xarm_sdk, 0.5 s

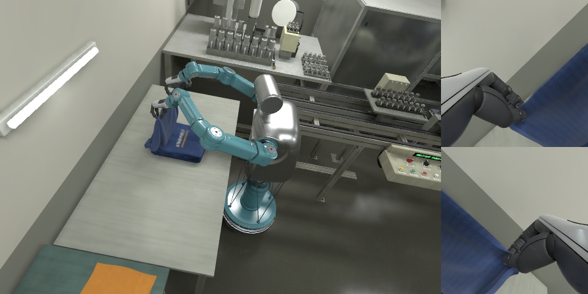R 696 -119 310, 14 1 -99, 99 6 14, 0, tips 18 38 124, 17 53 125, 4 48 126. L 695 100 309, 14 0 -99, -99 2 -14, 2, tips 15 -34 125, 22 -50 126, 4 -52 126. Base. Camera 308 1096 1219, 1 -69 -73, -98 -15 13
right.set_servo_cartesian([695.7, -118.7, 309.9, 171.8, 0.0, 93.5])
right.set_gripper_position(0)
right.move_thumb(17.5, 37.7, 124.2)
right.move_index(17.1, 53.0, 124.5)
right.move_middle(4.4, 47.7, 125.9)
left.set_servo_cartesian([695.2, 99.6, 308.8, -171.8, 0.0, -91.3])
left.set_gripper_position(21)
left.move_thumb(15.0, -33.7, 125.0)
left.move_index(22.1, -50.2, 125.7)
left.move_middle(4.4, -52.1, 125.7)
base.move(0.0, 0.0, 0.0)

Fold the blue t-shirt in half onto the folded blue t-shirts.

right.set_servo_cartesian([685.8, -118.3, 303.1, 172.1, 0.1, 93.5])
right.set_gripper_position(4)
right.move_thumb(18.8, 65.4, 111.4)
right.move_index(19.8, 36.6, 116.7)
right.move_middle(4.6, 37.7, 119.9)
left.set_servo_cartesian([684.3, 98.8, 302.0, -172.4, -0.3, -91.3])
left.set_gripper_position(0)
left.move_thumb(19.0, -66.2, 110.9)
left.move_index(18.8, -30.6, 115.6)
left.move_middle(4.9, -42.1, 120.0)
base.move(0.0, 0.1, 0.0)
